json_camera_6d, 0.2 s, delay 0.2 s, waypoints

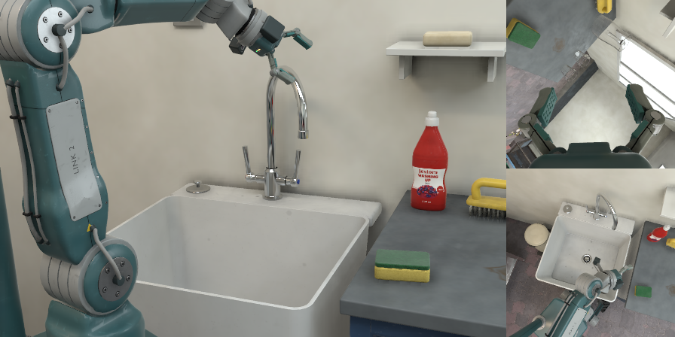R 87 -188 1181, 79 52 31, 42 -84 35, 70. Base. Camera 1431, -3 -96 -29
{"arm": {"position": [0.087, -0.188, 1.181], "rotation": [-0.442, 0.148, 0.885, 0.418, -0.839, 0.349], "gripper": 0.070}, "base": [0.000, 0.000, 0.000]}

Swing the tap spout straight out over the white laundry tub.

{"arm": {"position": [0.100, -0.209, 1.261], "rotation": [-0.607, -0.343, 0.717, 0.595, -0.794, 0.123], "gripper": 0.070}, "base": [0.000, 0.000, 0.000]}
